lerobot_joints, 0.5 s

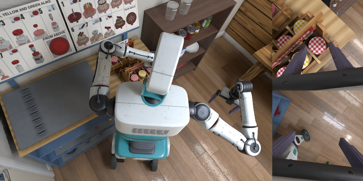R joints -60 56 82 132 -91 113 -141, 190 -484 1007, 0 0 -100, -50 -86 0, 128. L joints 99 4 -106 94 74 -75 94, 487 -48 952, 39 0 -92, -1 -100 0, 64. Torso joints 404. Base. Camera -311 116 2054, 48 -5 -88, 4 -100 8
{"right_j1.pos": -60.4, "right_j2.pos": 55.8, "right_j3.pos": 81.7, "right_j4.pos": 132.4, "right_j5.pos": -90.9, "right_j6.pos": 113.0, "right_j7.pos": -140.6, "right_grip.pos": 100, "left_j1.pos": 98.6, "left_j2.pos": 3.6, "left_j3.pos": -105.9, "left_j4.pos": 94.2, "left_j5.pos": 73.9, "left_j6.pos": -74.6, "left_j7.pos": 94.3, "left_grip.pos": 50, "t1.pos": 404.5, "forward.pos": 0.0, "left.pos": 0.0, "turn_left.pos": 0.0}

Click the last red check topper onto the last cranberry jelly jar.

{"right_j1.pos": -60.2, "right_j2.pos": 56.3, "right_j3.pos": 82.7, "right_j4.pos": 132.2, "right_j5.pos": -90.0, "right_j6.pos": 113.9, "right_j7.pos": -140.2, "right_grip.pos": 100, "left_j1.pos": 99.3, "left_j2.pos": 3.5, "left_j3.pos": -107.7, "left_j4.pos": 93.4, "left_j5.pos": 74.7, "left_j6.pos": -72.4, "left_j7.pos": 93.4, "left_grip.pos": 50, "t1.pos": 399.1, "forward.pos": 0.0, "left.pos": 0.0, "turn_left.pos": 0.0}
